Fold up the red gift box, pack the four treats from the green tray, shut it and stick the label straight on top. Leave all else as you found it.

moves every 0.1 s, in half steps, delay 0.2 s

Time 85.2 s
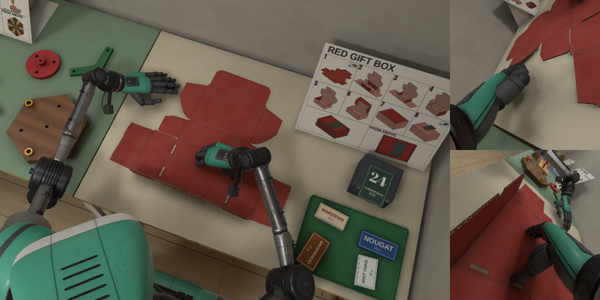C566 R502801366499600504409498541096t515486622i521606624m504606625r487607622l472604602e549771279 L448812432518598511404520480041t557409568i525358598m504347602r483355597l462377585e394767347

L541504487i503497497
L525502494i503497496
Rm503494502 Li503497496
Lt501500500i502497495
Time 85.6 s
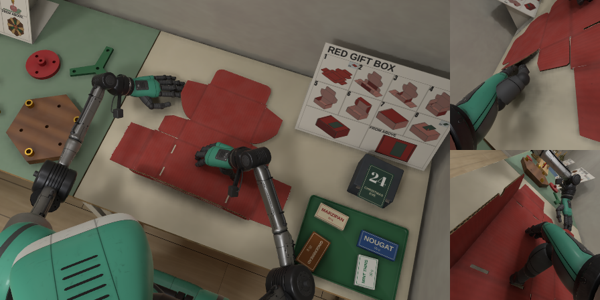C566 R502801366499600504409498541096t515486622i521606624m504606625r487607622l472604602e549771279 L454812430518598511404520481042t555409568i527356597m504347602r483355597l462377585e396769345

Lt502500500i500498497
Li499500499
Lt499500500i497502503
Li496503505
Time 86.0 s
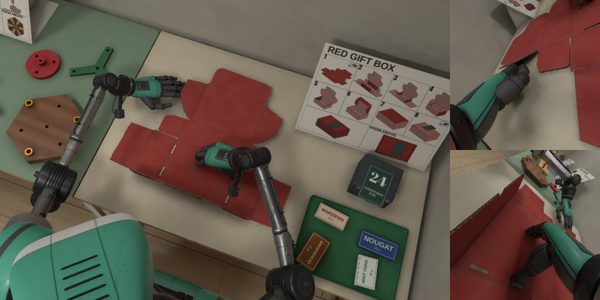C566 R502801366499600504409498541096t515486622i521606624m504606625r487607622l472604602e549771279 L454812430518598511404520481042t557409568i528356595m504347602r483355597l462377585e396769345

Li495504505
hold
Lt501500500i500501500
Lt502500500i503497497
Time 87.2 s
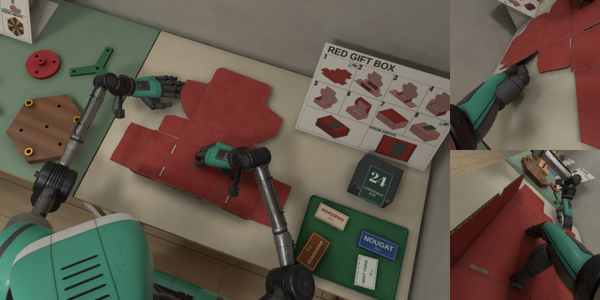C566 R502801366499600504409498541096t515486622i521606624m504606625r487607622l472604602e549771279 L455812429518598511404519480043t555409568i530355595m504347602r483355597l462377585e396769345

L528492493t499500500i493496494m500501500
L517478493i495496494m500502502
L507464493500502502500i499496495
L501456492499504504500i506497495
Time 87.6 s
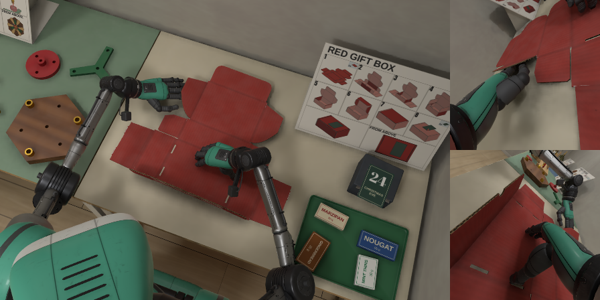C566 R502801366499600504409498541096t515486622i521606624m504606625r487607622l472604602e549771279 L460810427518598511404520480044t556409568i522352591m504346601r483355597l462377585e397771344

L498448489499508506500t502500500i511499498
L496444487499510506500i510503503
Rt494507501m503495502 L495442483499512506500i510506507
L494442479497514506500t499500500i509509509
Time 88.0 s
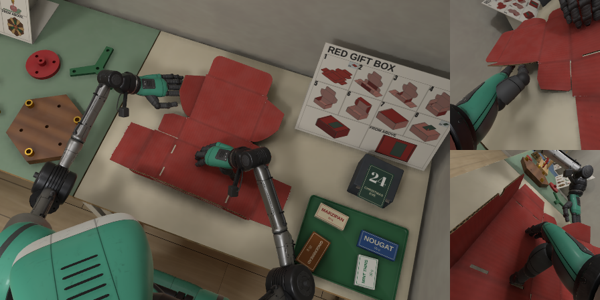C566 R502801366499600504409498541096t515486622i521606624m504606625r487607622l472604602e549771279 L459799425515598511403516484044t557409568i527353592m504346602r483355597l462377585e394769345

L490444474497516506500t498500500i506509509e480482511
L489446472499516506500i501505505
L485450469499516504500i496498499
L484456463500516502500t501500500i491492492
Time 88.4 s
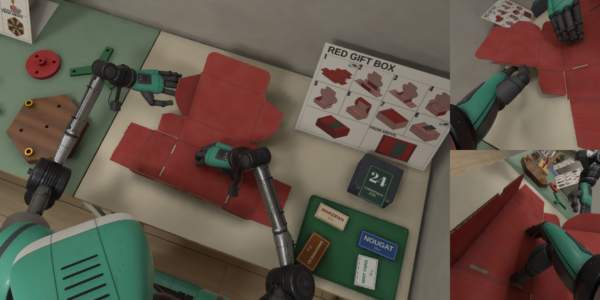C566 R502801366499600504409498541096t515486622i521606624m504606625r487607622l472604602e549771279 L456787419511599509401512493038t555408568i532365605m504346602r483355597l462377585e390766347

L479464458498516502500t503500501i491489489
L478470453498518502500i492490488
L483478460498516500500t499500500i499491489
L494490479i508496495
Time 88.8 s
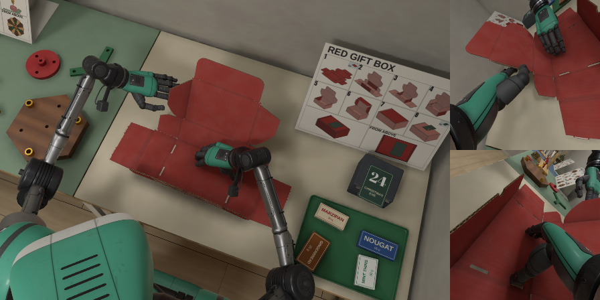C566 R502801366499600504409498541096t515486622i521606624m504606625r487607622l472604602e549771279 L451778409511599508401510505042t558409569i517357597m504346602r483355597l462377585e385767345

Li511496496
Li511496496
Rm502495502 Lt501500500i511497495
L504504503t503500500i511497495
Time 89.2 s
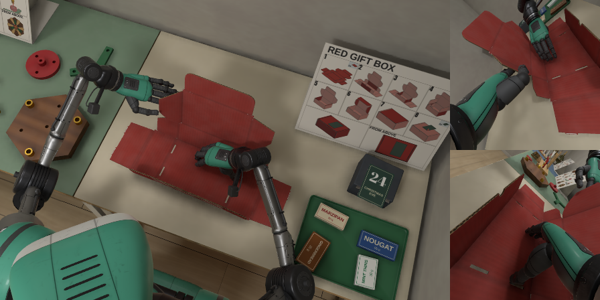C566 R502801366499600504409498541096t515486622i521606624m504606625r487607622l472604602e549771279 L450777407511599507401511507042t555408568i524356596m504346602r483355597l462377585e384767345

Li511497495
L498508514500498500500t499500500
L485514538500494500500i503497495
L477524561500490498500i496496494
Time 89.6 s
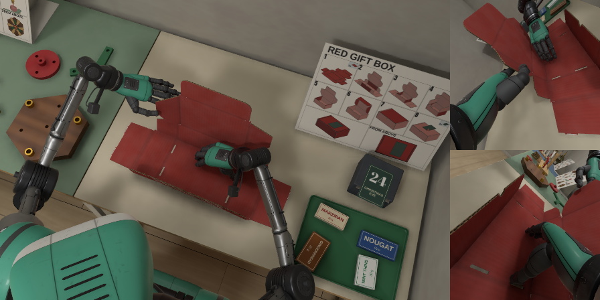C566 R502801366499600504409498541096t515486622i521606624m504606625r487607622l472604602e549771279 L450777407512599507401511507043t557408569i533354593m504346602r483355597l462377585e384767345

L484536568500486498500i490497496
L498550567501484496500t501500500i489501501
L514562561501484494500t503500500i489507508
Rt495506501 L521572552501484492500t502500500i493509511
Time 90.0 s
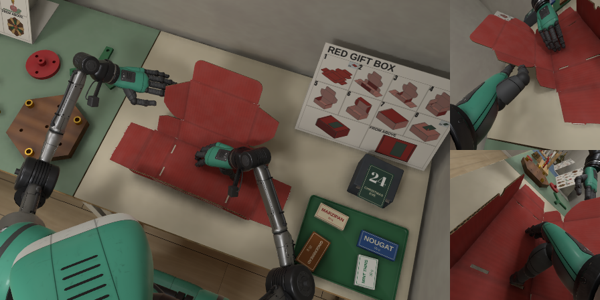C566 R502801366499600504409498541096t515487622i521606624m504606625r487607622l472604602e549771279 L447783419513599508401513498045t555408569i525351589m504346602r483355597l462377585e386765347

Rm503495502 L525578543501484492500t499500500i500508510
L525580533501486492500t497501499i509506507
L526580523501486492500i510502503
L528576513503488492500t500501500i506497497
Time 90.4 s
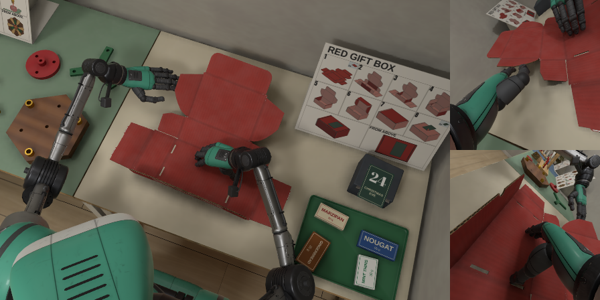C566 R502801366499600504409498541096t515486622i521606624m504606625r487607622l472604602e549771279 L452797427517598510403519488040t556409568i522361601m504346602r483355597l462377585e392766347

Rm503496502 L534564504503490492500t501500500i501495495
L537550496501494494500t502499501
L544532490501496496500
L549520486t499500500
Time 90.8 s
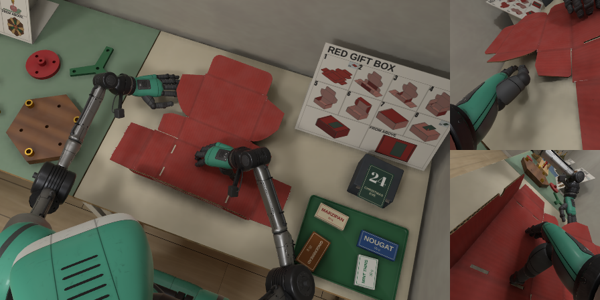C566 R502801366499600504409498541096t515486622i521606624m504606625r487607622l472604602e549771279 L458809428522597512405524481042t556409568i527357598m504346602r483355597l462377585e395771344

L554510483
L545506486t500501499i500500499
Rt496506501 L526504492t503500500
Rm504496502 Lt502499501i499499499
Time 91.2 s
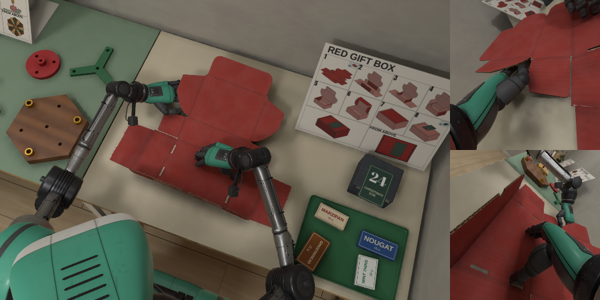C566 R502801366499600504409498541096t515487622i521606624m504606625r487607622l472604602e549771279 L468811424522597513405525481042t555409568i527357598m504346602r483355597l462377585e399773342

Lt499497501
Lt497497501
Lt500498501
Lt504500501i500501500
